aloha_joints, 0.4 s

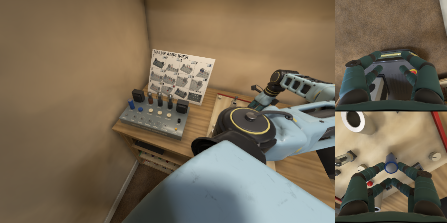R joints 83 135 -104 78 99 -72 52, 20 -717 898, 0 0 -100, -37 -93 0, 21, tips 19 -18 130, 19 19 131, -19 5 126, -19 -5 126. L joints -1 30 -88 41 -151 13 50, 50 315 418, -10 0 -100, 98 -17 -10, 40, tips 19 28 131, 19 -28 131, -19 -28 131, -19 27 131. Torso joints 704. Base. Head -47 50. Camera 102 -58 1400, 44 -47 -77, -73 -68 0
[-0.010, 0.518, -1.533, 0.714, -2.637, 0.227, 0.870, 0.36, 0.019, 0.028, 0.131, 0.019, -0.028, 0.131, -0.019, -0.028, 0.131, -0.019, 0.027, 0.131, 1.442, 2.352, -1.820, 1.353, 1.733, -1.259, 0.913, 0.19, 0.019, -0.018, 0.130, 0.019, 0.019, 0.131, -0.019, 0.005, 0.126, -0.019, -0.005, 0.126, 0.704, 0.000, 0.000, 0.000, -0.822, 0.874]

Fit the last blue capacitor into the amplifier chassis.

[-0.009, 0.518, -1.535, 0.713, -2.634, 0.226, 0.869, 0.36, 0.019, 0.028, 0.131, 0.019, -0.028, 0.132, -0.019, -0.028, 0.132, -0.019, 0.028, 0.132, 1.321, 2.437, -1.581, 1.560, 1.760, -1.396, 0.952, 0.05, 0.019, 0.002, 0.121, 0.019, -0.014, 0.114, -0.019, -0.011, 0.116, -0.019, 0.011, 0.116, 0.704, 0.000, 0.000, 0.000, -0.822, 0.874]
